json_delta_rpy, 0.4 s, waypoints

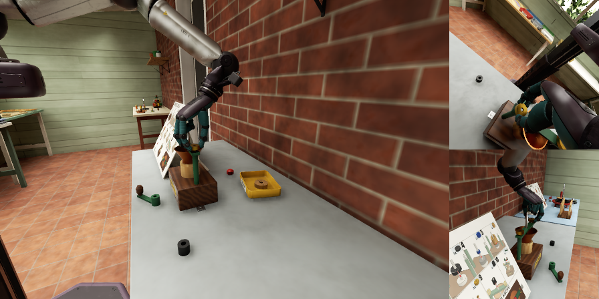R 416 -349 191, 0 -1 -100, -96 28 0, 21, tips 16 27 124, 24 63 125, 6 64 125, -10 43 56, -22 42 51. Base. Camera 98 -793 348, 67 68 -31, 71 -71 -2

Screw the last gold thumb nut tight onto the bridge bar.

{"arm": {"position": {"x": -1.3, "y": -1.1, "z": -0.9}, "rotation": {"roll": 0.7, "pitch": 0.2, "yaw": -37.0}, "grip": 0.06, "thumb": {"thumb_x": 0.4, "thumb_y": 19.1, "thumb_z": -6.0}, "index": {"index_x": -1.8, "index_y": -7.6, "index_z": -2.8}, "middle": {"middle_x": 0.1, "middle_y": -9.3, "middle_z": -3.5}, "ring": {"ring_x": -0.1, "ring_y": 0.3, "ring_z": -0.2}, "little": {"little_x": 0.6, "little_y": -0.7, "little_z": 0.2}}, "base": {"forward": -0.1, "left": 0.1, "turn_left": 0.0}}
